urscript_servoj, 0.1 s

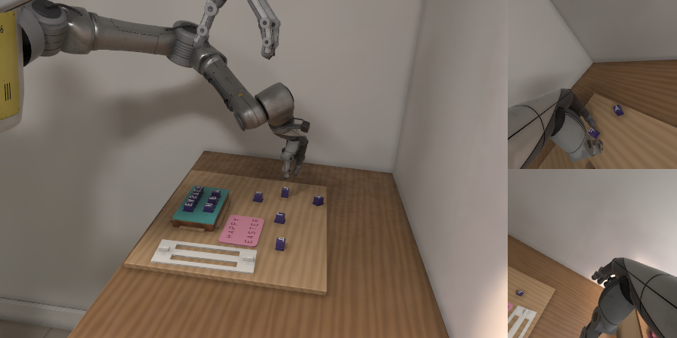R joints 103 40 -56 84 -108 98 -118, 630 6 1321, 0 0 -100, 100 0 0, 104, tips 9 -10 133, 25 112 135, 7 113 135, -11 113 131. L joints 62 67 -79 96 52 -88 122, 672 483 947, -2 0 -100, -28 -96 1, 15, tips 15 -29 134, 16 -72 135, 7 -47 80, -11 -43 71. Torso joints 781. Base. Camera 901 -885 1431, -22 92 -33, 96 27 9
servoj([1.8016, 0.6946, -0.9852, 1.4640, -1.8878, 1.7117, -2.0522]) # right
rq_move(0) # right
set_thumb([0.009, -0.010, 0.133]) # right
set_index([0.025, 0.112, 0.135]) # right
set_middle([0.007, 0.113, 0.135]) # right
set_ring([-0.011, 0.113, 0.131]) # right
servoj([1.0845, 1.1753, -1.3863, 1.6721, 0.9047, -1.5308, 2.1330]) # left
rq_move(219) # left
set_thumb([0.015, -0.029, 0.134]) # left
set_index([0.016, -0.072, 0.135]) # left
set_middle([0.007, -0.047, 0.080]) # left
set_ring([-0.011, -0.043, 0.071]) # left
set_torso([0.781])
set_base([0.000, 0.000, 0.0000])

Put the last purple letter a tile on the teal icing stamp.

servoj([1.0860, 1.1371, -1.3909, 1.5277, 0.8696, -1.4066, 1.9899]) # left
rq_move(221) # left
set_thumb([0.014, -0.028, 0.134]) # left
